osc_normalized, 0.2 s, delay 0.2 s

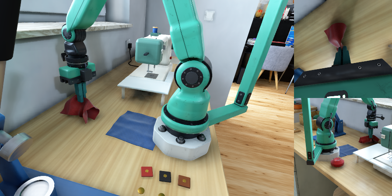R 283 233 819, 0 0 -100, 52 -86 0, 2. Camera -281 318 1098, 75 -49 -44, -51 -86 7

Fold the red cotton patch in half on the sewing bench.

[0.039, -0.063, -0.059, 0.000, 0.000, 0.000, 0.98]
